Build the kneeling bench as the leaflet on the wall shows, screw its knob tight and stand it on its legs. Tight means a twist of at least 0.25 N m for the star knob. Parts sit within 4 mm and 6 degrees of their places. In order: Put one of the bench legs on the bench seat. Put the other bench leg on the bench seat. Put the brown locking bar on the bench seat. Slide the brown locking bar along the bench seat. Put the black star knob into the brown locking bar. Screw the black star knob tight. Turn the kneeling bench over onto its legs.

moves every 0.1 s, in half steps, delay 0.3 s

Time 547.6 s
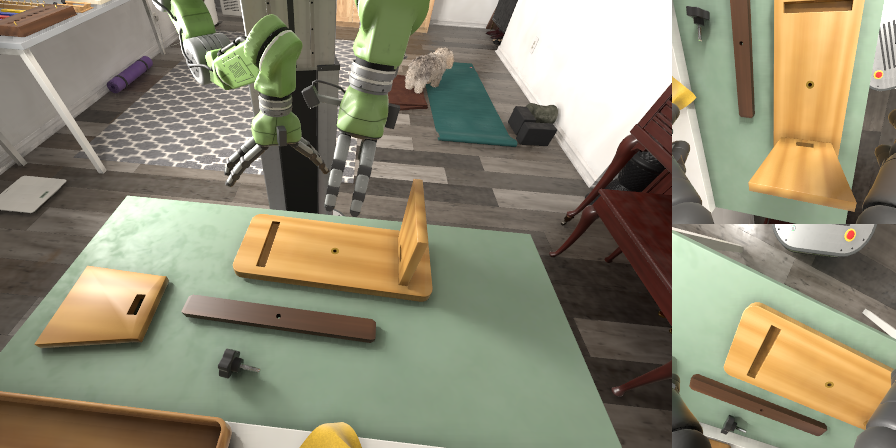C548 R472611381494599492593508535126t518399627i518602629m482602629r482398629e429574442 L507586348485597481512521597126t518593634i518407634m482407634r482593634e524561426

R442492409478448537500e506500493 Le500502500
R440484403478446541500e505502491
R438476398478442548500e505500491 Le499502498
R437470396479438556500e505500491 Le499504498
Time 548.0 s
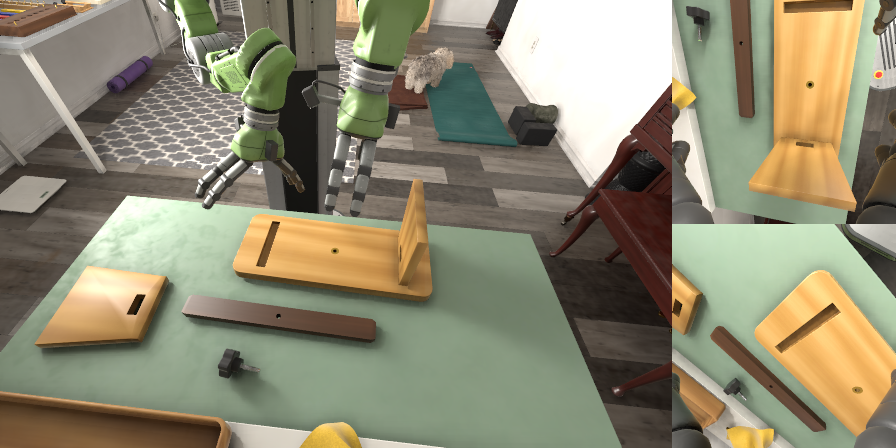C548 R460611362479594472571534561126t518399627i518602629m482602629r482398629e430574440 L507586348485597481512521597126t518593634i518407634m482407634r482593634e524561426

R438462393481436561500e504500490 Le499504498
R441456395484436567500
R445450395486436572500
R452448401488438578500
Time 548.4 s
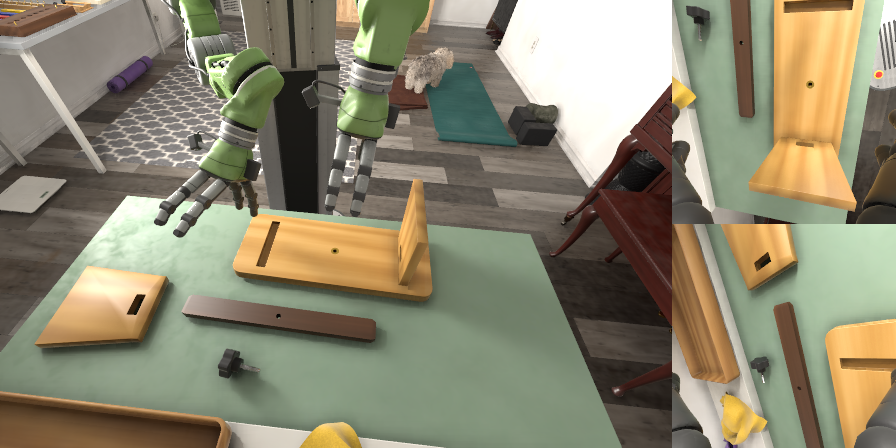C548 R446606339465578449522560577126t518399627i518602629m482602629r482398629e432573438 L507586348486597481512521597126t518593634i518407634m482407634r482593634e524562426

R458444405490438582500
R465442413491442585500
R473442421491444590500
R480444428491448592500
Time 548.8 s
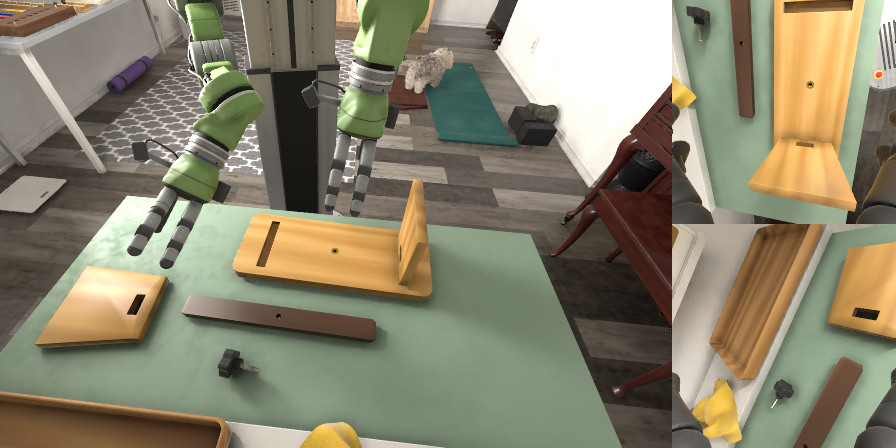C548 R435595315459553426454559567126t518399627i518602629m482602629r482398629e434574434 L507586348485597481512521597126t518593634i518407634m482407634r482593634e524562426

R487448436492452594500
R496452446490454594500
R504458455490458594500
R508466467490462592500
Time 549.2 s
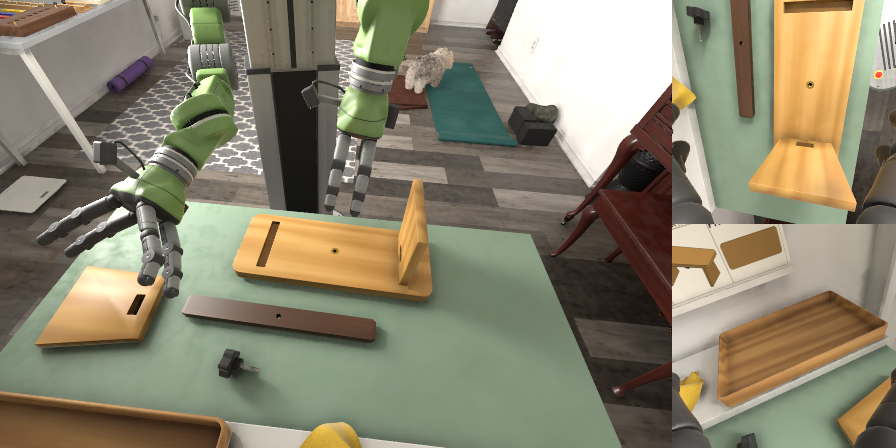C548 R430584300466528410411521541126t518399627i518602629m482602629r482398629e434575431 L507586348485597481512521597126t518593634i518407634m482407634r482593634e524562426

R514472475487464591500
R519480482486466589500
R522488491487468585500
R525494499484470579500
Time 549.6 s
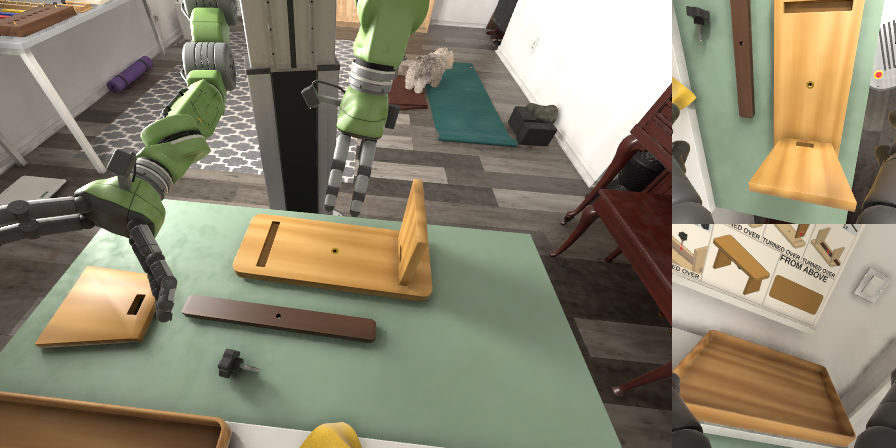C548 R431574288487502401414450510126t518399627i518602629m482602629r482398629e433573428 L507586348485597481512521597126t518593634i518407634m482407634r482593634e524562426

R527502504485474575500
R528508506484476569500
R526512511486476562500
R525516514487478555500
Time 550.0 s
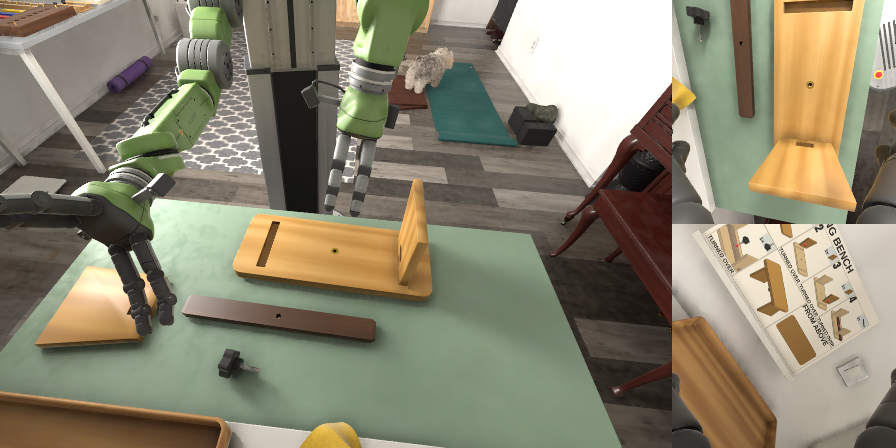C548 R436572286511491401457410503126t518399627i518602629m482602629r482398629e432571425 L507586348485597481512521597126t518593634i518407634m482407634r482593634e524562426

R523516514487480548500
R519516516488484539500
R515512516491486532500
R512510513493488525500
